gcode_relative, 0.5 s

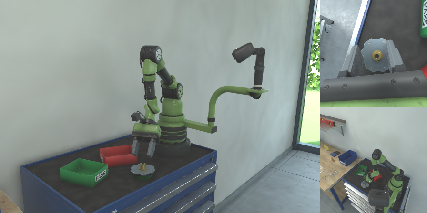R 286 105 95, 56 29 -78, 46 -89 0, 45. Camera 908 743 451, -73 -65 -21, -67 74 2

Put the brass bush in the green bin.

G91 G1 X-1.0 Y0.2 Z-18.3
